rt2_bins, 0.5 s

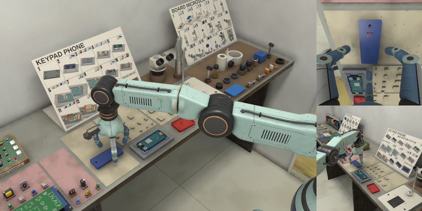R 667 150 39, 0 0 -100, 64 -76 0, 89, tips 0 -58 146, 43 25 147, -43 25 146. Camera 159 778 866, 36 -69 -63, -89 -46 0

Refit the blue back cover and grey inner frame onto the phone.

0 129 128 115 128 128 128 123 128 133 128 123 125 127 133 125 127
